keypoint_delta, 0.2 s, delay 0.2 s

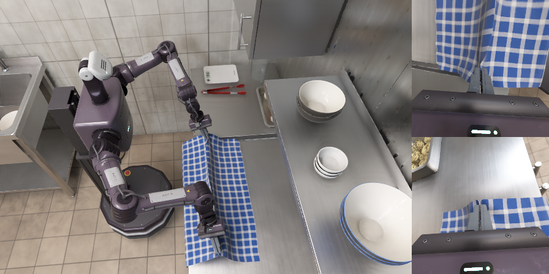R 32 1235 318, 28 69 -67, -95 31 -8, 2. L -15 1236 902, 32 92 -24, -95 31 -8, 2. Camera 2172, -1 81 59, 100 2 0

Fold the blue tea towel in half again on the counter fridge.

R500500500496502500504499501 L500500500495502500504499501
